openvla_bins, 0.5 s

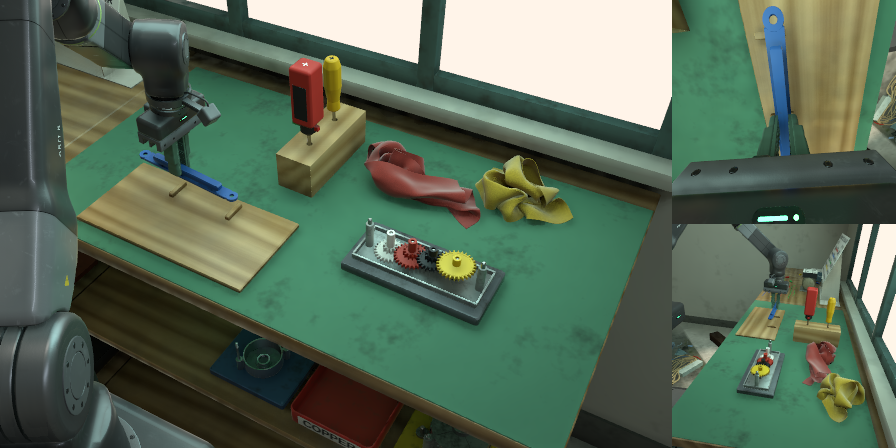R -262 -99 1207, -4 71 70, -53 58 -62, 11. Base. Camera 826, -1 -73 -68

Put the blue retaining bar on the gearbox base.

194 128 87 126 130 124 0 128 128 128
